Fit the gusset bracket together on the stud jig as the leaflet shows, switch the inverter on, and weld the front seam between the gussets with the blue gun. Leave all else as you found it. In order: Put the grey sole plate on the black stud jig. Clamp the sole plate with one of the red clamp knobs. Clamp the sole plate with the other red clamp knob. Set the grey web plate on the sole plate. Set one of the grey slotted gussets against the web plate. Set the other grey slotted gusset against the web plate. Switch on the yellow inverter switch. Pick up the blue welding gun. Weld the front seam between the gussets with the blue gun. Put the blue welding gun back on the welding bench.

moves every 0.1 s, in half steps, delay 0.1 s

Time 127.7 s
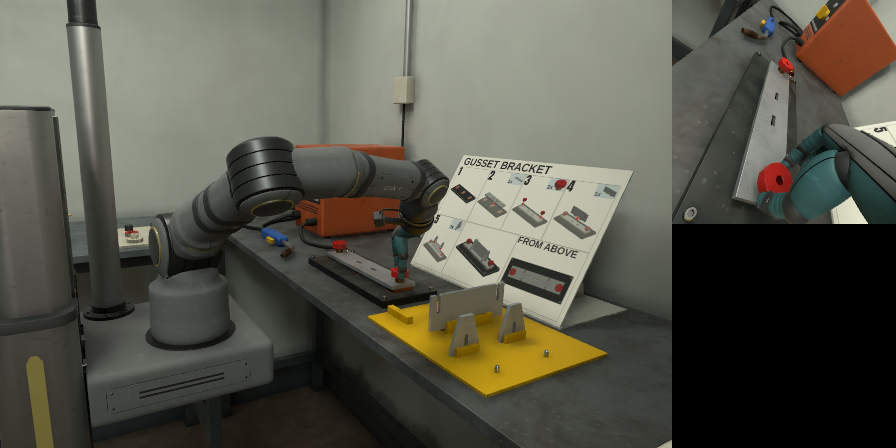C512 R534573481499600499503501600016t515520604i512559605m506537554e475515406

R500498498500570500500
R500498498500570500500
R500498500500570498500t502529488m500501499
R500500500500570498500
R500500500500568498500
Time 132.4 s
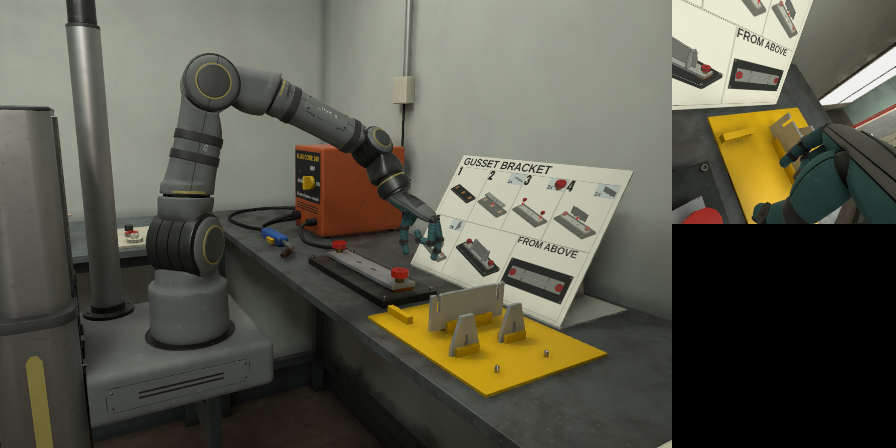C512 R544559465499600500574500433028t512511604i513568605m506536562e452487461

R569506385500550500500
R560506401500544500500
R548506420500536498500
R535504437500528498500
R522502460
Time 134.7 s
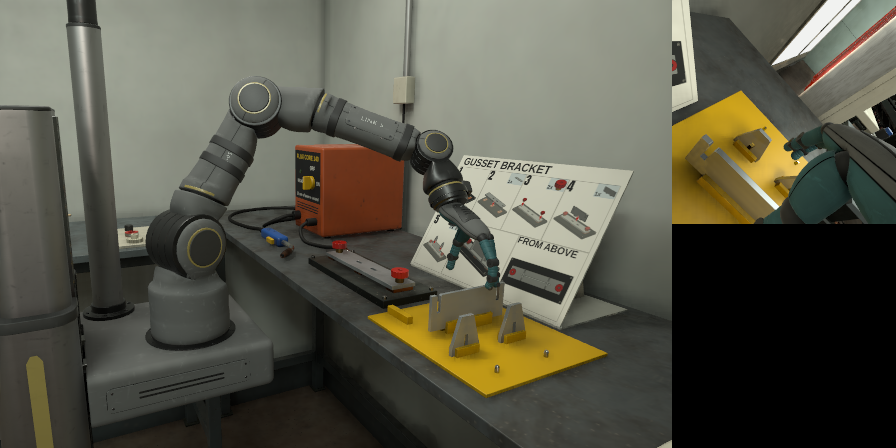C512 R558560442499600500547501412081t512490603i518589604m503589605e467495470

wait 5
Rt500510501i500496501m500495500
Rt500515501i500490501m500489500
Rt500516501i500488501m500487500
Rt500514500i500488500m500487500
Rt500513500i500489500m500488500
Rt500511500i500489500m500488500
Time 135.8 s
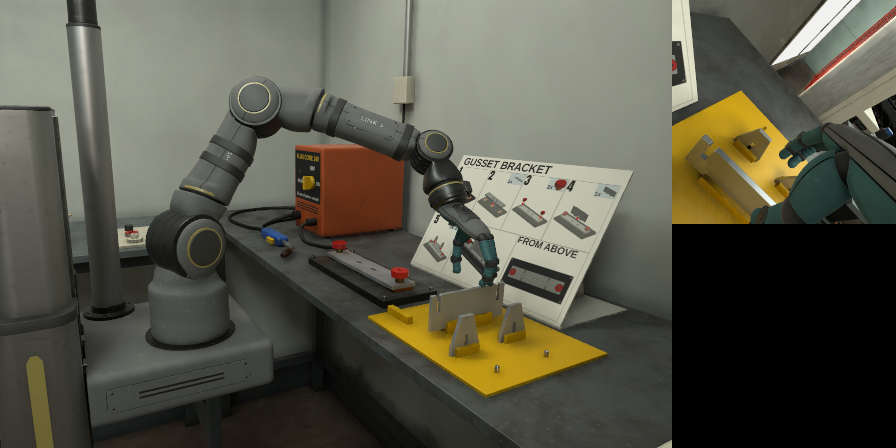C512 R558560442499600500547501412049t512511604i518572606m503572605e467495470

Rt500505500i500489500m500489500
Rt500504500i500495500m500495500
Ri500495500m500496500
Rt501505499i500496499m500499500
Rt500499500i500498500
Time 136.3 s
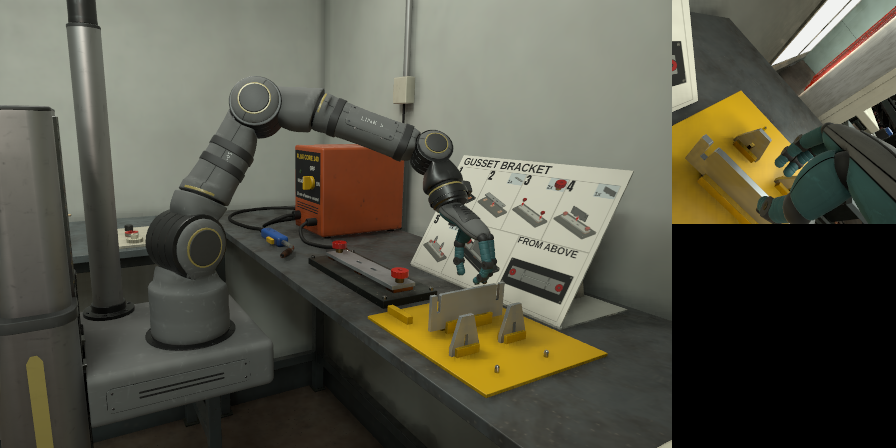C512 R558560442499600500547501412031t512518604i518561605m503562605e467495470

Rt501504499i500495499m500498499
Rt501513497i500490498m500495499
R500502500t500499500i500501500m500499500
R502506500
R503518503t499492502
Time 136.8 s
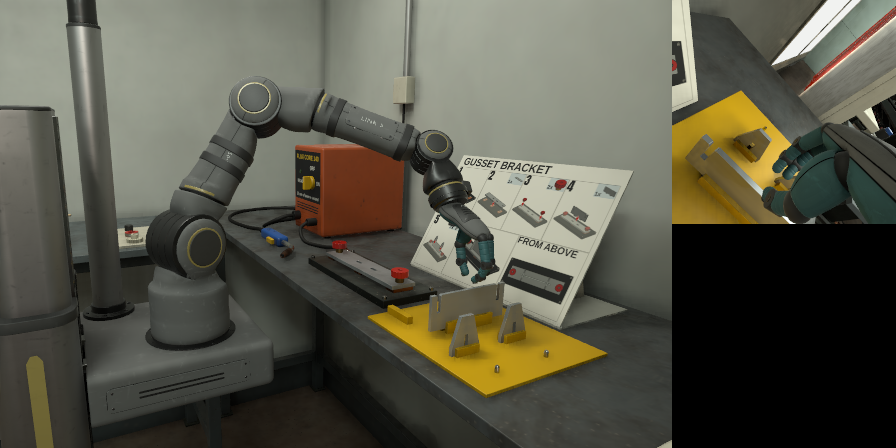C512 R558561442499600500547501412025t513522603i518558605m503560605e467495470

R503530505
R501542506
R501546504
R502542502
R502532500
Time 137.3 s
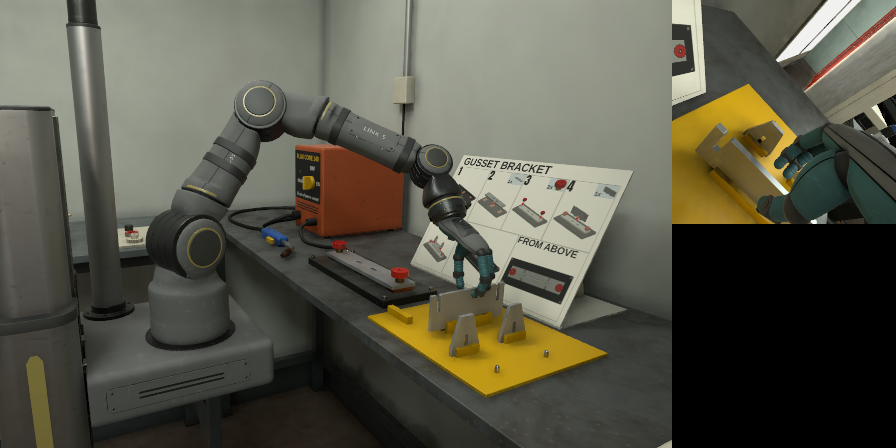C512 R558569443499600500547501412030t512518605i518561605m503560605e469497472

hold
hold
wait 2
Rt500505500i500496500m500496500
Rt500506500
Rt500506500i500495500m500496500
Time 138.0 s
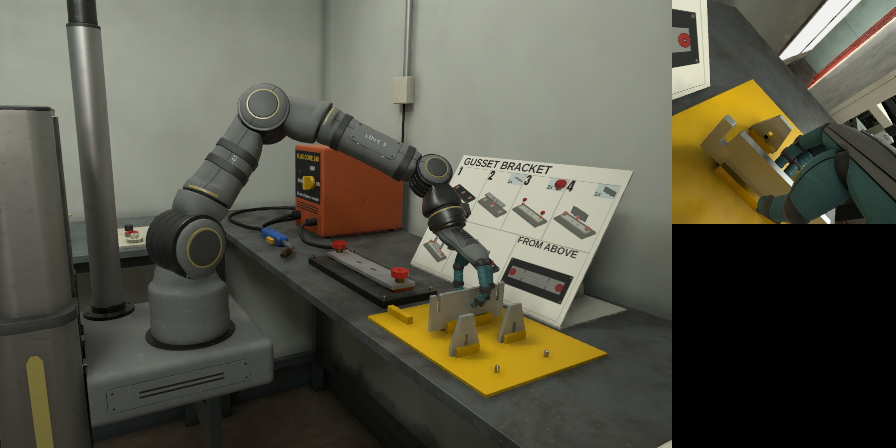C512 R558571443499600500547501412026t512520605i518559605m503558605e470498472

Rt500505500i500495500m500496500
Rt500504500i500495500m500496500
Rt500504500i500495500m500496500
Rt500505500i500495500m500496500
Rt500505500i500495500m500496500
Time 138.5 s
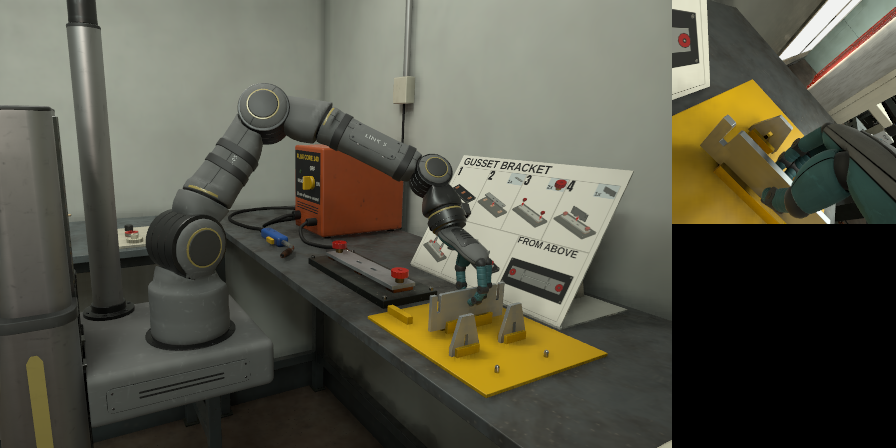C512 R558571443499600500547501412012t513527605i518551605m503552605e470498472

Rt500505500i500495500m500496500
Rt500505500i500495500m500496500
Rt500502500i500494500m500495500
Rt500500499i500500499m500495500
Rt500505498i500496498m500500499
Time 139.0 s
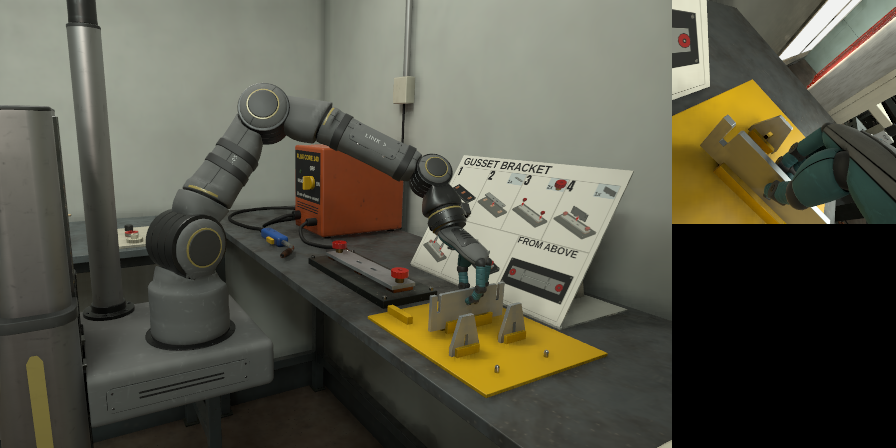C512 R558571443499600500547501412004t513531605i518547606m503547605e470498472

Rt501512496i499494497m500500499
Rt502517494i499491497m501498498
Ri499490496m501496498
R500500500
hold
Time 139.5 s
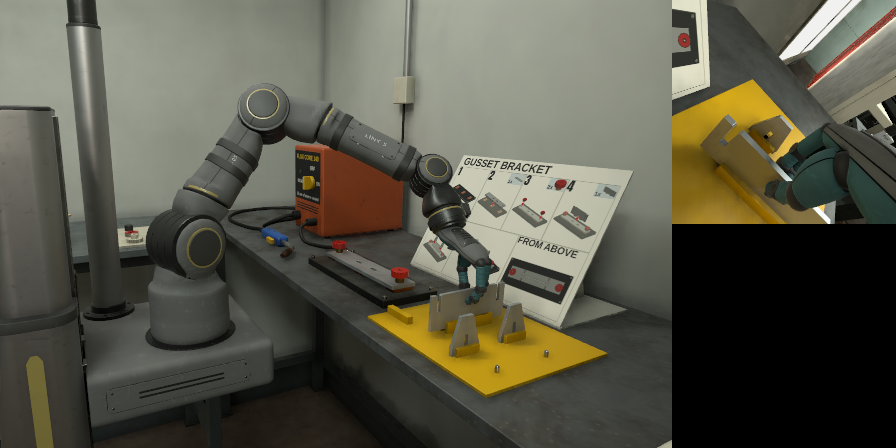C512 R558571443499600500547501412001t513532604i518546606m504547605e470498472

R500494500
R500480500
R502462500
R502442500
R500426502500498500500
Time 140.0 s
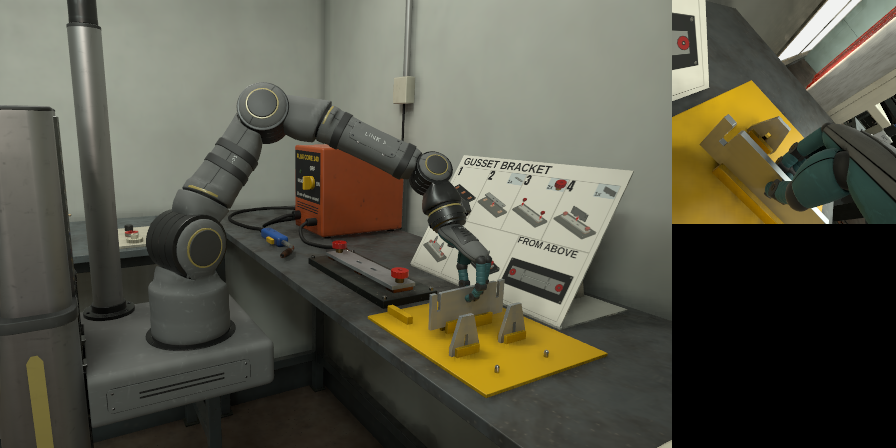C512 R558569443499600500547501412002t513532604i518546606m504547605e469497472

R493418514500490500500
R483424526500480500500
R474448542500470500500
R468474552500462500500
R466492559500458500500
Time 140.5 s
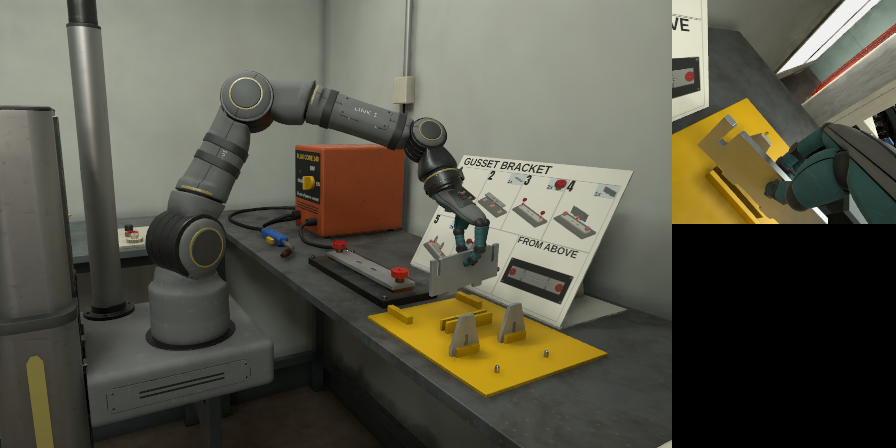C512 R555554448500600500557500418002t513532604i518546606m504547605e460491466

R466496561500456500500
R466496561500456500500
R466496561500456502500
R464496559500456502500
R463496557500458502500
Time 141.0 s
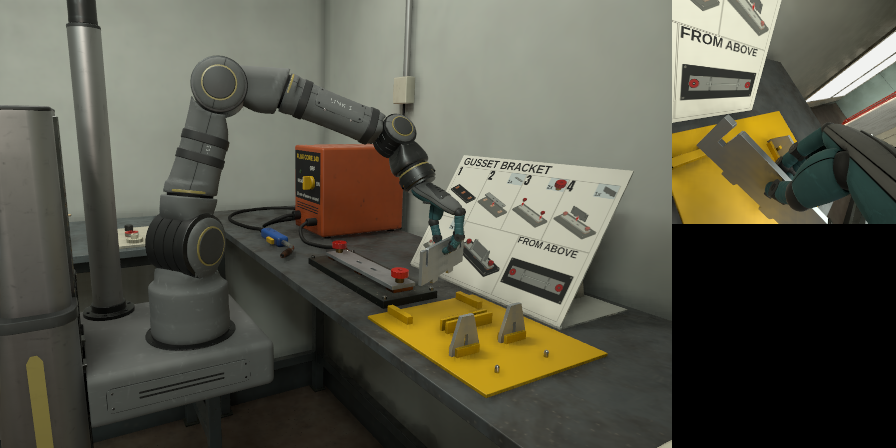C512 R548554461500600500580500440002t513532604i518546605m504547605e451486457

R463496557502458500500
R463498557502458500500
R462498560502456500500
R462496560500456502500
R464496561500456502500
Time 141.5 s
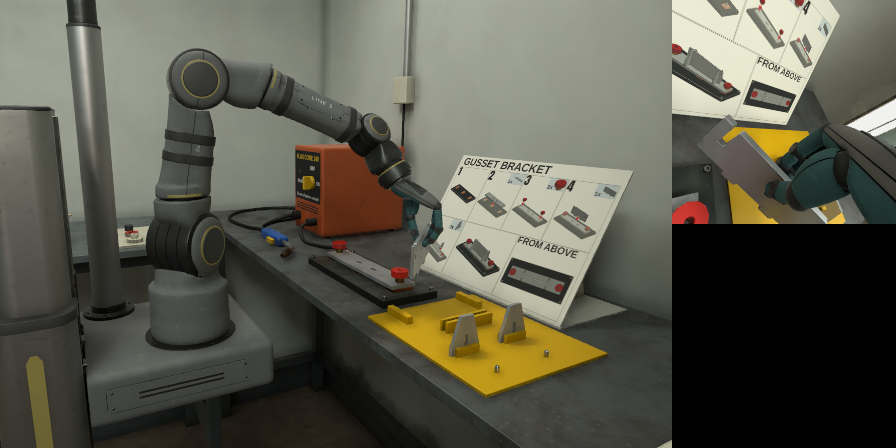C512 R540554473500600500594500467002t513532604i518546605m504547605e446485446

R466496561500456502500
R466498561500456500500
R466496559502456500500e497502468
R465496557502458500500e499504469
R464496559502458502500
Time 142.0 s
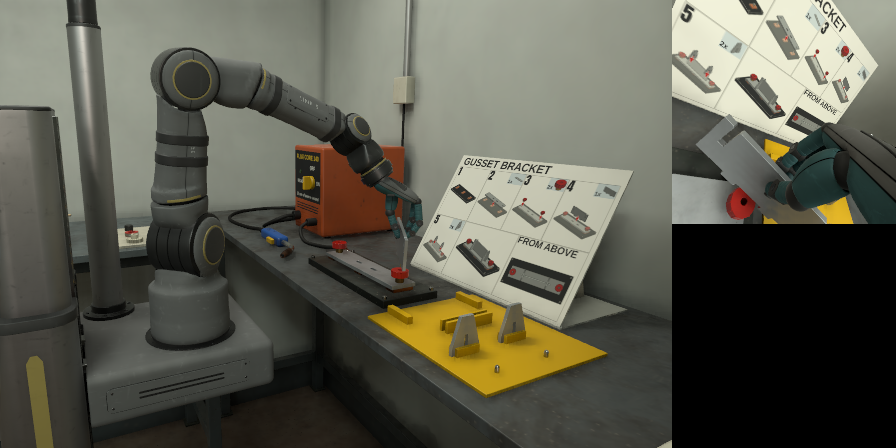C512 R533553486500600500600500499002t513532604i518546605m504547605e444485440

R464498559500456502500
R464498559500456500500
R466498559500456500500
R466500559502460500500
R467508556502464502500
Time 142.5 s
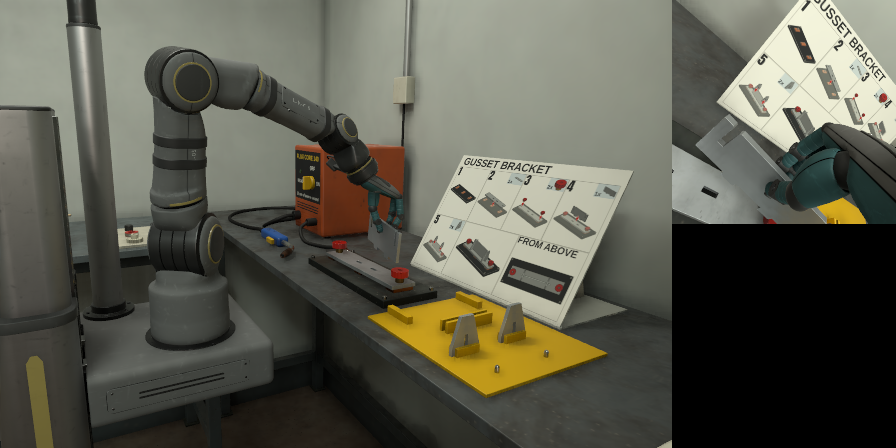C512 R526553497500600500596500527002t513532604i518546605m504547605e444486438

R470518552502470502500
R476530542500478500500
R483534532
R491530523500494500500
R495522513
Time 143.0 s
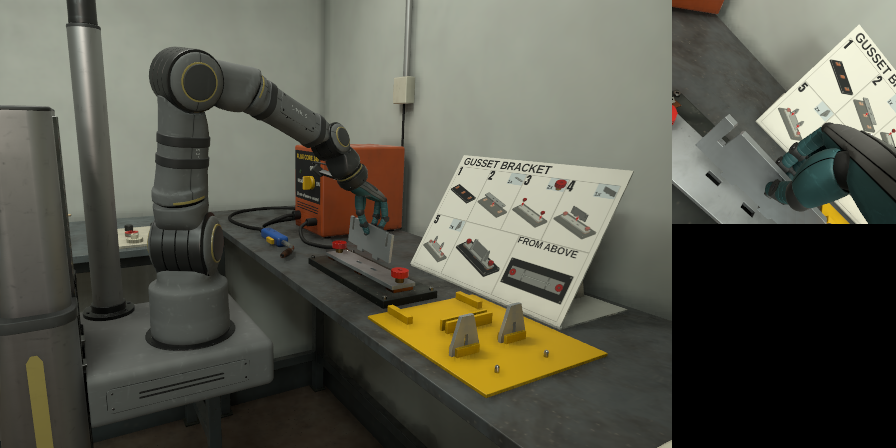C512 R520558507499600500589500546002t513532604i518546605m504547605e445485441

hold
hold
hold
hold
hold
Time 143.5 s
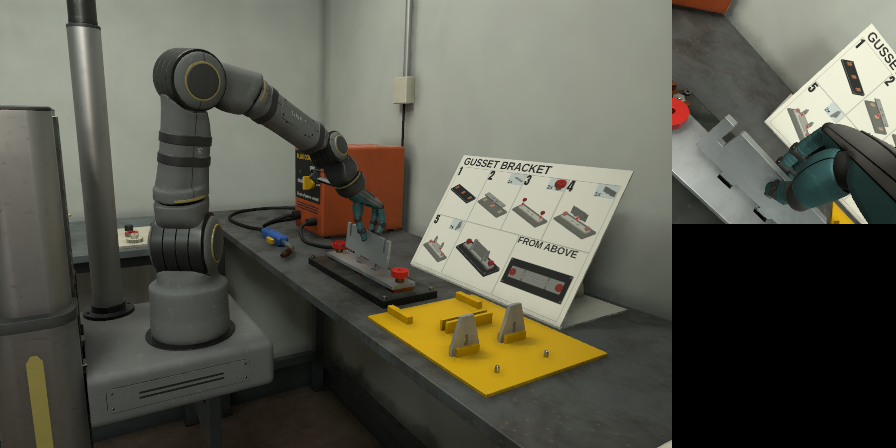C512 R519561509499600500588501547002t513532604i518546605m504547605e446485443

R500498500500502498500
R500502500497504497500
R498504500494504493500
R496506501492506492500t503514495m500495497
R496506501492506492500
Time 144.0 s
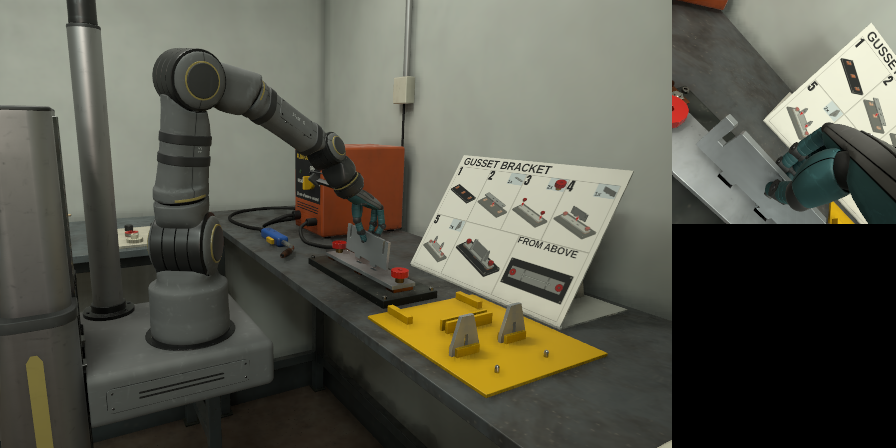C512 R519562509502600498589499545002t513532604i518546605m504547605e445485444

R498506500494504493500
R500502500497502495500
hold
hold
hold
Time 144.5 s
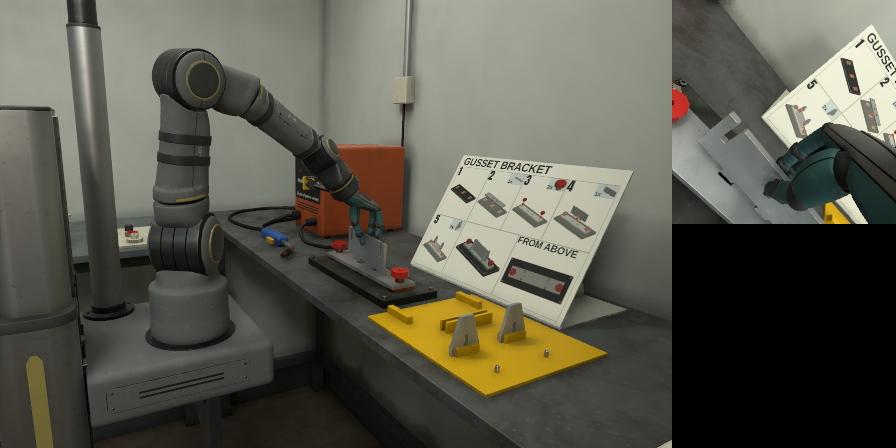C512 R518563509506600495590497543001t513532605i518546605m504546604e445485445

hold
R502498500498498500500
R502498500496496499500
R502498500496494499500
R502498500496494499500
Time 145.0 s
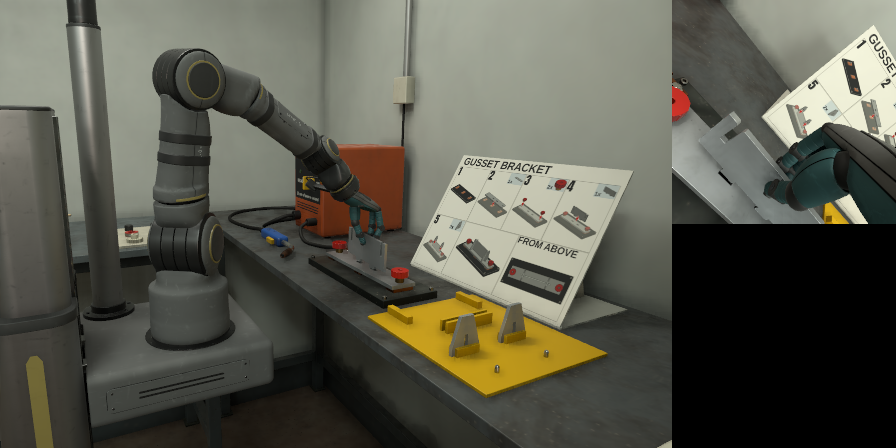C512 R519563509506600493589497545001t513532605i518546605m504546604e445485446

R502496500498494498500
R502496500498496498500
hold
hold
Rt501515495m500496499
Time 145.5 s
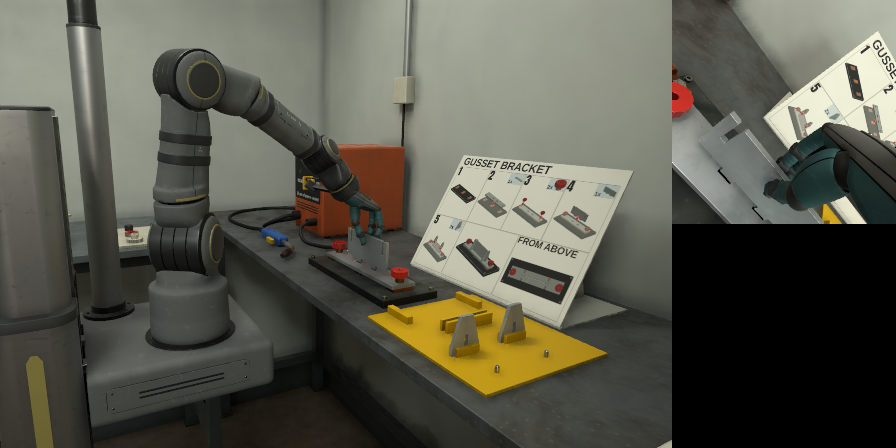C512 R519563509508599492588497547001t513532605i518546605m504546604e445485446

R500500500
R500502500
R502506500498500498500
R502508500
R502510500
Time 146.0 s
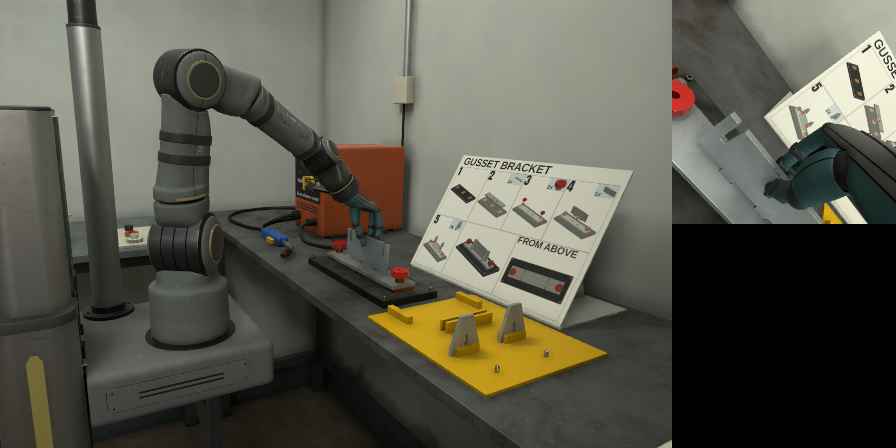C512 R519564509508599491588497547001t513532605i518546605m504547605e445485447

R500510500
R500510498
R502508498
R502508498
R502504500
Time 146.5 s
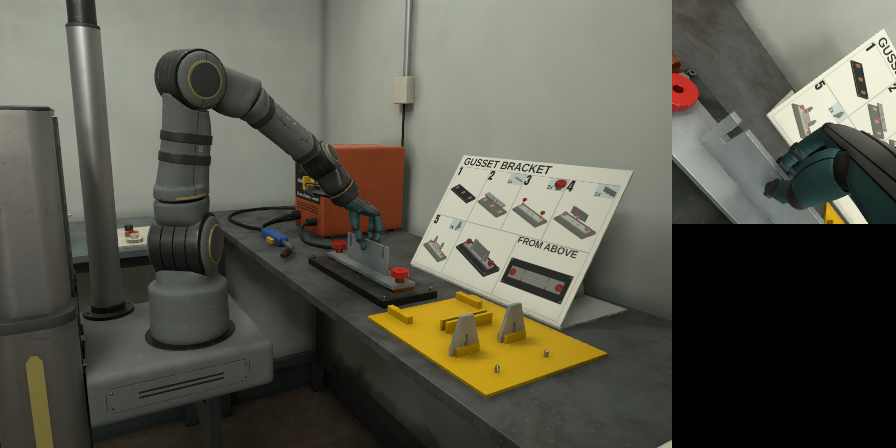C512 R519566509508599491588497547001t513532605i518545605m504546605e445485448

hold
hold
hold
R502498500
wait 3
R502498500
hold
hold
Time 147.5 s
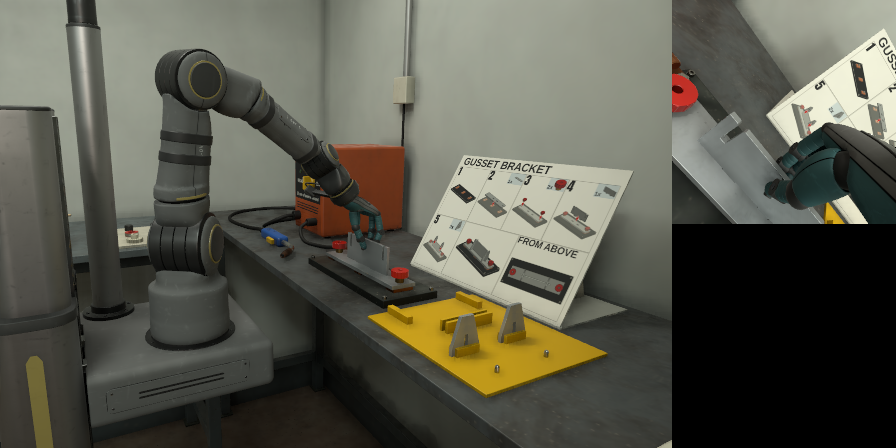C512 R519566509508599491588497547001t513532605i518546605m504547605e445485448

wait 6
Rt501509497i500494498m500497498
Rt500502500i500499500m500499500
Rt500499500i500501500m500501500
Rt500499500i499501500m500502500
Rt500498500i500502500m500502500
Rt500498500i500503500m500503500
Rt500493499i500507499m500507500
Rt500489499i500511499m500511500
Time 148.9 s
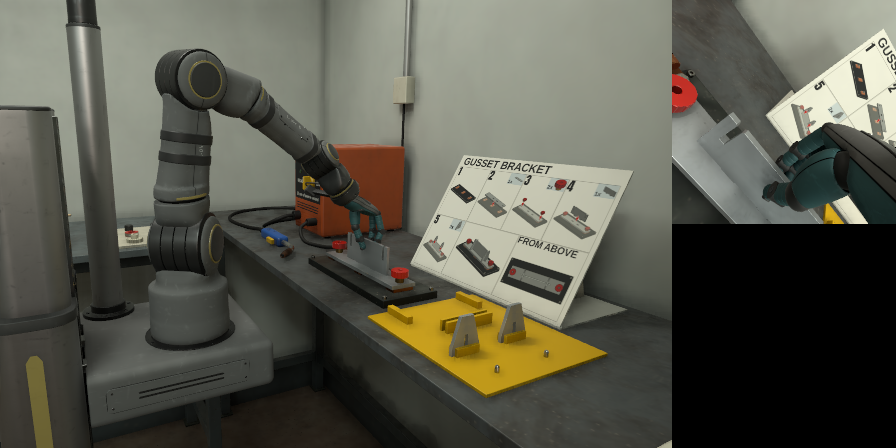C512 R519566509508599491588497547009t513529605i518549606m504550605e445485448

Rt500491499m500508500
Ri500506500
hold
Rm500501500
hold
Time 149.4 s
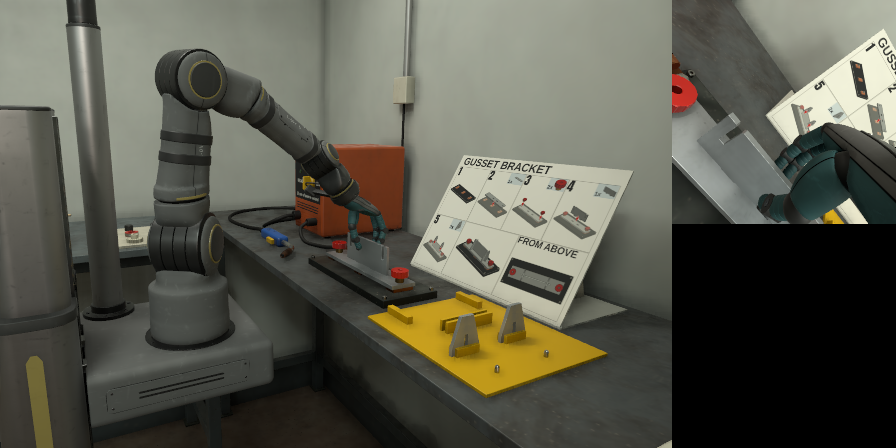C512 R519566509508599491588497547028t513519604i518559605m503560605e445485448

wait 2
R502480498
R503458495500502502500t501507499i500496499m500497499
R508444482502514502500t500502500i500499500m500498500
R515446464502532502500t500507499i500497499m500498499
R523464444504552499500t501515496i499491498m500495499
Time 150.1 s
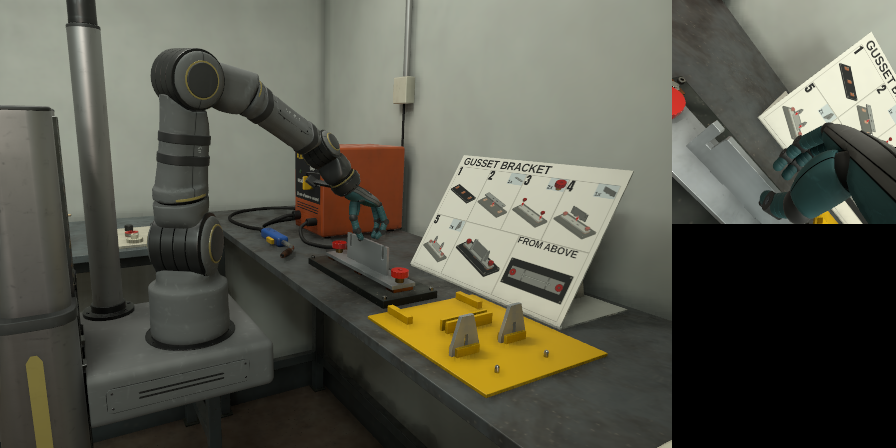C512 R520558507507599491591497541022t513523604i518557605m503558605e444485443

R529480428506566499500t500501500i500500501m500499500
R531492419506574499500t500494502m500501501
R533494417506576501500
R533496417506578501500
R533498415504578501500
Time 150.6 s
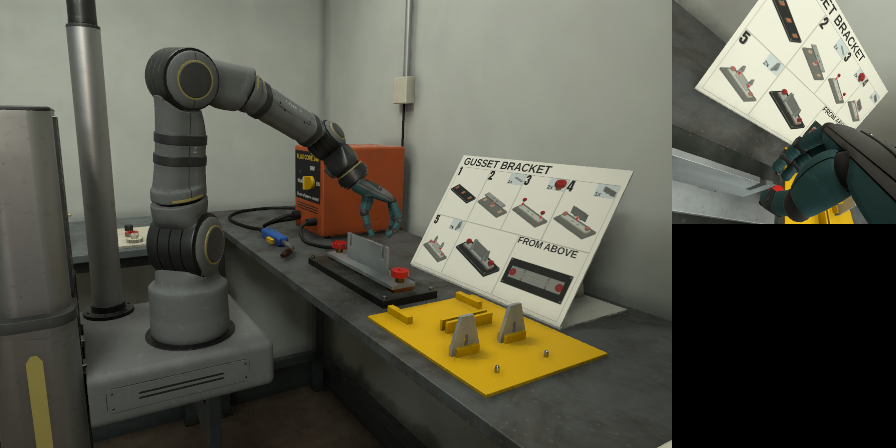C512 R526555491503600494600496491023t513522605i518557605m503557605e443485443

R533502415504578499500
R533502415504578499500
R533500415506578499500
R532500411506576501500
R537500396506574501500
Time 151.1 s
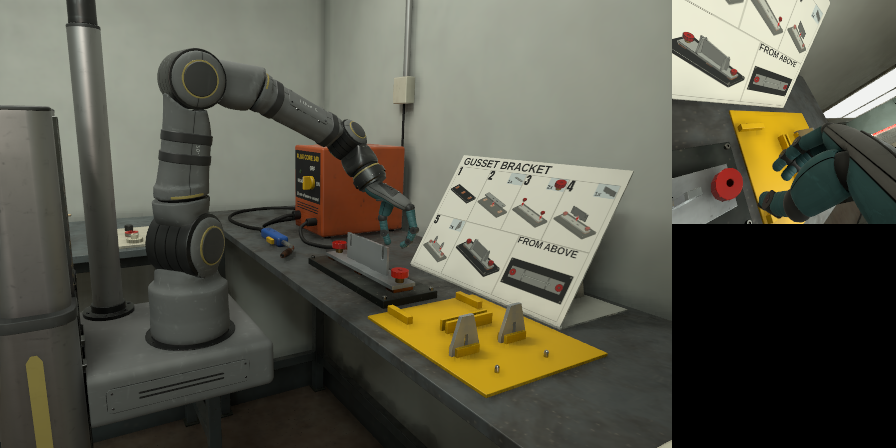C512 R532556473500600497579498439023t513522605i518557606m503557605e446485449

R541506378504568501500
R548512363502554500500
R550518356502538500500
R551522358
R550522364500510500500e540512526
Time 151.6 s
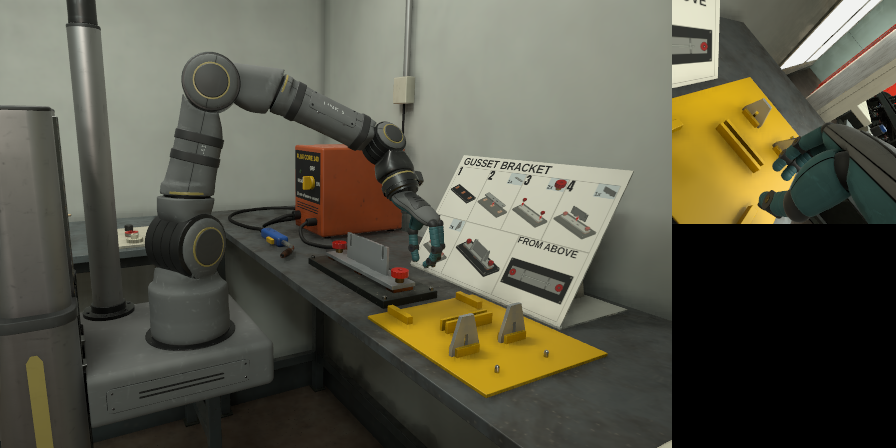C512 R542558446499600500551501414023t513521605i518557606m503557605e452486456

R544520376e542514524
R540514391
R531510409500498498500
R523508429
R515504458
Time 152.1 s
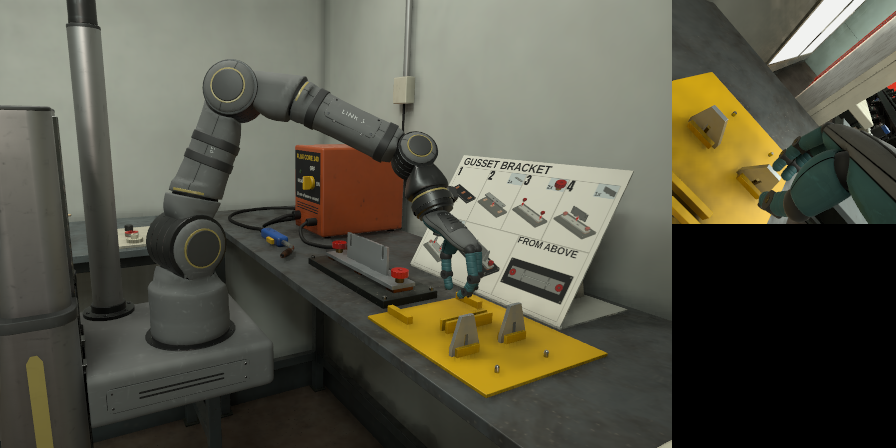C512 R549561424499600501550501413023t513521605i518557606m503557605e461489459

R508502480
hold
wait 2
R503508495500504500500
R504516489500506500500
R504528489500506500500
